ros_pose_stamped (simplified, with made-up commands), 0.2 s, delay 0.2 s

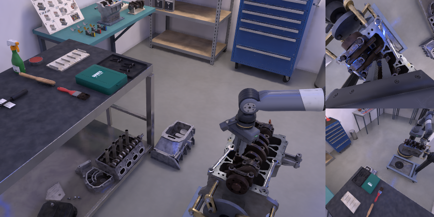R 626 186 1027, 0 0 -100, 91 -42 0, 14. Base. Camera 482 1103 1864, 37 -71 -60, -88 -47 2
pose: {position: {x: 0.6264, y: 0.1860, z: 1.0271}, orientation: {x: 0.843, y: 0.539, z: -0.003, w: 0.001}}
gripper: {position: 0.0138}
base: {forward: 0.0000, left: 0.0000, turn_left: 0.000}

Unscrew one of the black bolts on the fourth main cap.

pose: {position: {x: 0.6266, y: 0.1850, z: 1.0280}, orientation: {x: 0.787, y: 0.617, z: -0.003, w: 0.001}}
gripper: {position: 0.0000}
